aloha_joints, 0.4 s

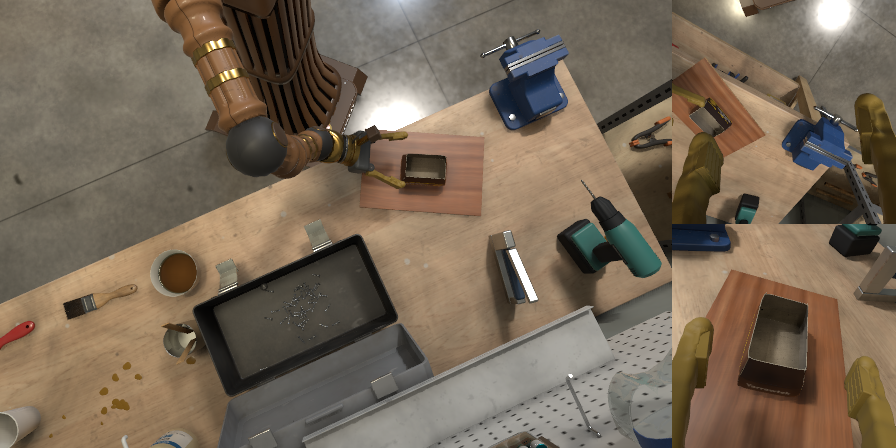R joints 90 47 21 104 132 -56 -27, 498 -308 99, 87 26 -42, 29 -96 1, 100. L joints 147 -8 41 88 -19 -62 48, 430 -23 422, 0 0 -100, 0 100 0, 100. Torso joints 608. Camera 460 -612 1208, -4 10 -99, 93 36 0
[2.568, -0.138, 0.718, 1.540, -0.324, -1.087, 0.837, 1.00, 1.568, 0.818, 0.374, 1.810, 2.306, -0.981, -0.476, 1.00, 0.608]

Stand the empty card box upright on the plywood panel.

[2.569, -0.138, 0.718, 1.541, -0.324, -1.086, 0.837, 1.00, 1.873, 0.909, 0.207, 2.058, 2.435, -0.848, -0.616, 1.00, 0.608]
